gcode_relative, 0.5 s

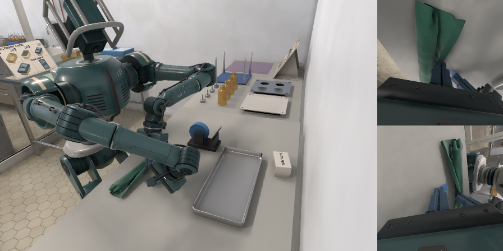R 434 -97 900, -71 -4 -70, -69 -9 72, 2. L 362 -47 911, 9 -36 -93, 99 12 5, 2. Base. Camera 933 -485 1440, -57 67 -48, 77 63 -5

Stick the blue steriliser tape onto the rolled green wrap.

T1 G91 G1 X-7.2 Y-1.1 Z-0.5 A0.0 B0.0 C0.0 S3.3
T2 G91 G1 X0.0 Y0.0 Z0.0 A0.0 B0.0 C0.0 S3.3
